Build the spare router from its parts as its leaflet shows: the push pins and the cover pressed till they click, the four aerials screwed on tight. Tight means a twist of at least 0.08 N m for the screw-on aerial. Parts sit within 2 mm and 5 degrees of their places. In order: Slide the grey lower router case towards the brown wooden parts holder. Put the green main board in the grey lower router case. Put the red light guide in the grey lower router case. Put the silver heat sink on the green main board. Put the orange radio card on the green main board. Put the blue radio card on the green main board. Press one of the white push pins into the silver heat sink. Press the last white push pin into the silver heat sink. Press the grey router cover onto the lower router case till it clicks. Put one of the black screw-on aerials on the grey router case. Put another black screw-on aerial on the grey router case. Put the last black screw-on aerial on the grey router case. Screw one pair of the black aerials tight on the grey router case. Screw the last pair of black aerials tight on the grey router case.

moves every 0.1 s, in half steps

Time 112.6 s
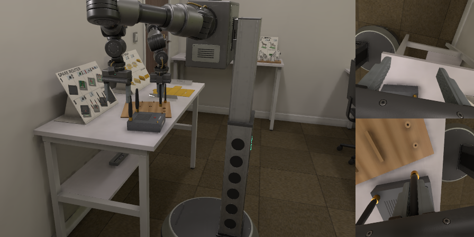C520 R481616657500600501600500491010e466520709 L442592555500600500404500527079e445499500

R517492418500506500500e473478400
R511496454
hold
R500500500
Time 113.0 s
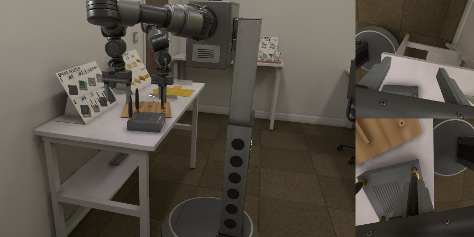C520 R484615646500600501599500488010e462518695 L442592555500600500404500527079e445499500

hold
hold
R499508498
R499516498
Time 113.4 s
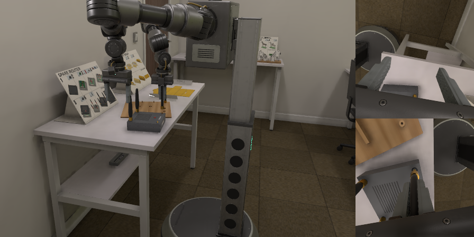C520 R483615646500600501599500488010e462518695 L442592555500600500404500527079e445499500

R498520501
R499518503498498501500
R501516502
R501512502
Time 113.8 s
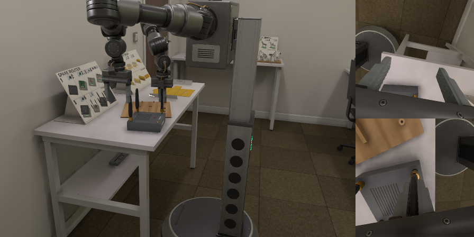C520 R483619646500600500599500489010e463522696 L442592555500600500404500527079e445499500

R500512500
R500514500
hold
hold
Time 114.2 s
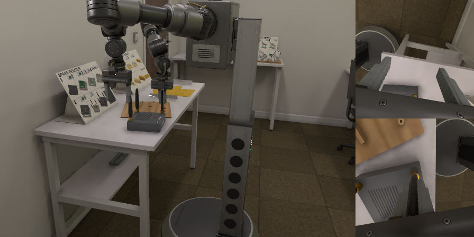C520 R483621646500600500599500489010e463524696 L442592555500600500404500527079e445499500

hold
R500502500500530500500
R500502500500560500500
R500502500498578501500
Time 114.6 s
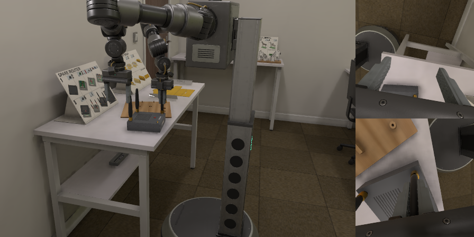C520 R483621646500600500594500465010e463524696 L442592555500600500404500527079e445499500

R500500500498574501500
R500500500500548500500
R500500500500522500500
hold
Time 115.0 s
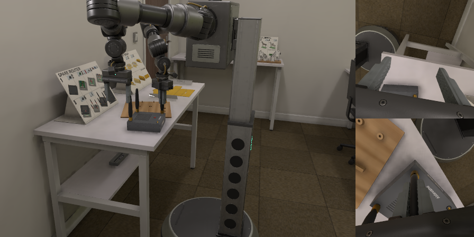C520 R483621646500600500580500440010e463526697 L442592555500600500404500527079e445499500

hold
R500500500500500500523
hold
hold
hold
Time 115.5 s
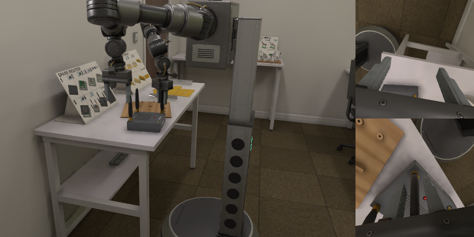C520 R483621646500600500580500440033e463526697 L442592555500600500404500527079e445499500

R500496500
R500476500
R500450500
R500434500
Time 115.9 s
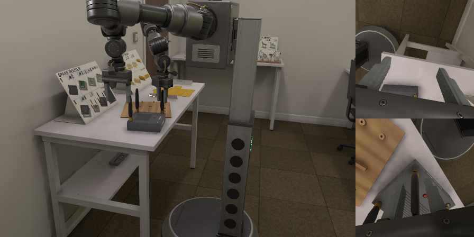C520 R483617646500600500580500440033e463522697 L442592555500600500404500527079e445499500

R500428500e496426500 Le500502500
R500428500e497406495
R501430506500498500500e503402496
R501448542500490500500e512428539
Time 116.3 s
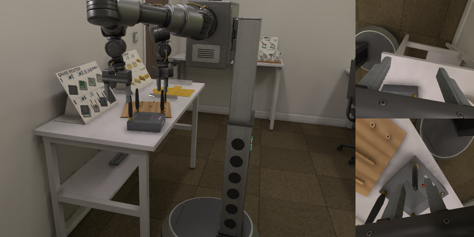C520 R483603646500600500580500440033e463505696 L442592555500600500404500527079e445500500

R501474584500480500505
R502500622499472498500
R504514639499468498500
R503522646500468500497
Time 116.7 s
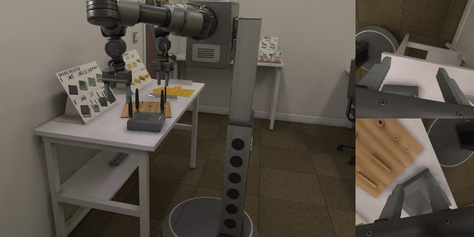C520 R483600666500600500589500455038e469503718 L442592555500600500404500527079e445500500

R505522642500468500500
R504522639500468500500e602516644
R505524640502466499500e613514634
R503524641501466502500e618512613
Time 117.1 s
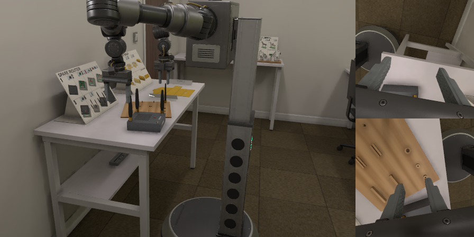C520 R484605694500600499597500475035e488506747 L442592555500600500404500527079e445500500

R504524643500466500500e623510600
R503524641500466500500
R502522635500468500500
R501518611501472502500e596522551
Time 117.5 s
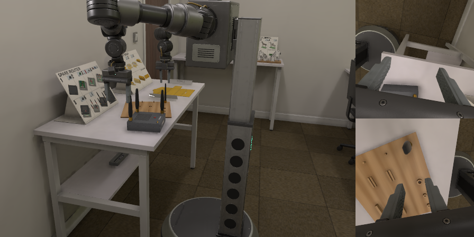C520 R484610721501600499600499497035e512508765 L442592555500600500404500527079e445500500

R502514586503478501500e570520533
R502508548e540516518
Re514508506
hold
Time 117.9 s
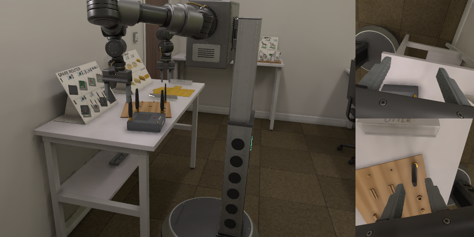C520 R484612733500600500600500506035e522512770 L442592555500600500404500527079e445499500

R499500498500500500500
R500500500
hold
hold
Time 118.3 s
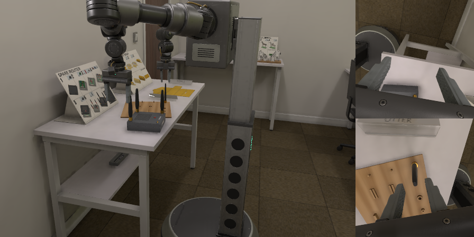C520 R484611733500600500600500506035e522512770 L442592555500600500404500527079e445499500

R500524500
R499550498
R501574497
R500580500
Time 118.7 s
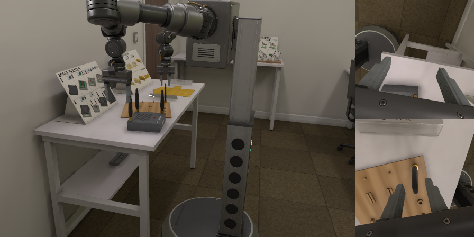C520 R484620733500600500600500506035e520517769 L442592555500600500404500527079e445499500

R503574501e488540493
R501558502e488528493
R500536500
R499516498
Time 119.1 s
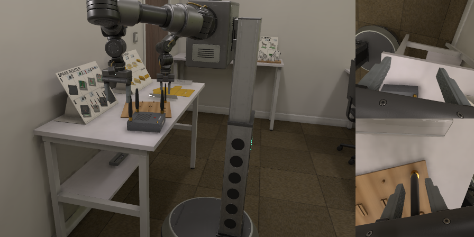C520 R484632733501600500600499506035e517523767 L442592555500600500404500527079e445500500

R500506500
hold
R500500500
R500498500501500502464
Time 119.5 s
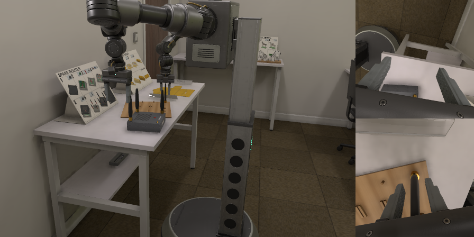C520 R484633733500600500600500506035e517524767 L442592555500600500404500527079e445500500

hold
hold
hold
hold
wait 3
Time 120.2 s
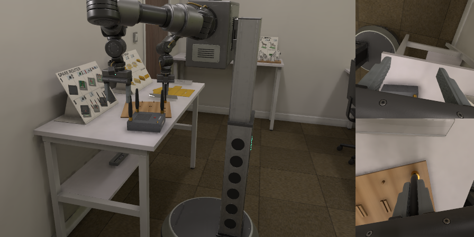C520 R484632733500600500600500506010e517524767 L442592555500600500404500527079e445500500

R501472497
R496444488
R479436452
R464454413499504498500
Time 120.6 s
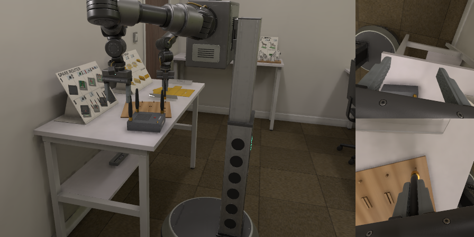C520 R483624730499600500600501506010e516520767 L443592555500600499404500527079e445500500

R449474383
R445488375499506498500e382500424
R448496372500506500500e382506411
R454498371500506500500
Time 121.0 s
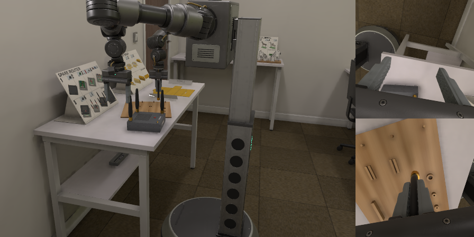C520 R473621707500600500600500503010e495519754 L442592555500600500404500527079e445500500

R461496367500506500500
R469496368
R476494365498506501500
R486494364500506500500
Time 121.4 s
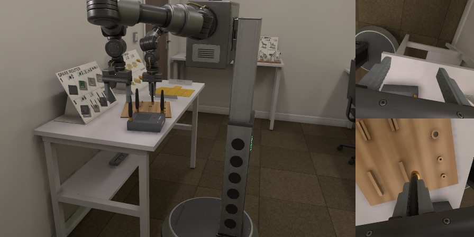C520 R467620681500600500600500499010e477522733 L442592555500600499404500527079e445500500

R495492364500506500500
R504492364501506502500e443504374
R514490366e451492368
R522488364498506501500e459482362
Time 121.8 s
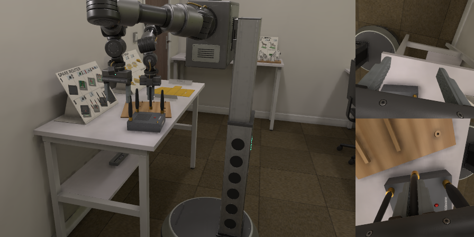C520 R467619654500600500600500495010e466523708 L442592555500600500404500527079e445500500

R528488368e470484363
R537488371500506500500
R539486371500506500500
R540486378500506500500
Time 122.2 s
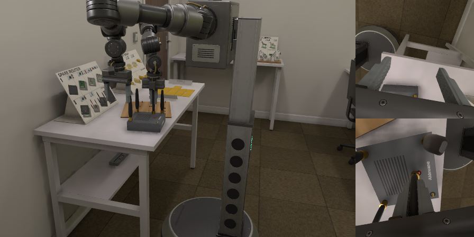C520 R474616629500600500600500491010e462522682 L442592555500600500404500527079e445500500

R535488394
R526492422500502500500
R515494457
hold
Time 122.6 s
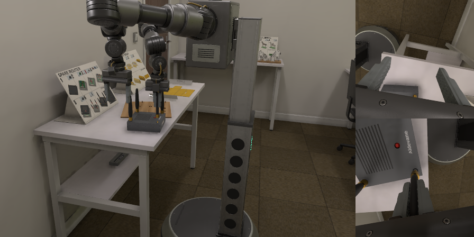C520 R480615612500600500599500489010e463522665 L442592555500600500404500527079e445500500

hold
R499500503
hold
R501504497
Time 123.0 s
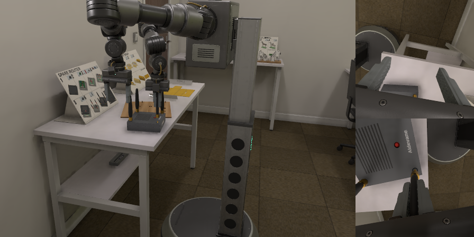C520 R479615612500600500599500489010e463522665 L442592555500600500404500527079e445500500

R502512499
R500518500
R498520501
R500518500
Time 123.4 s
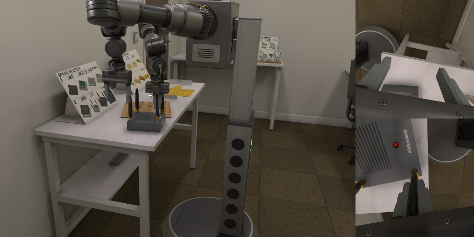C520 R479618612500600500599500489010e463524665 L442592555500600500404500527079e445500500

R500514500
R500512500
R500514500
R501512502
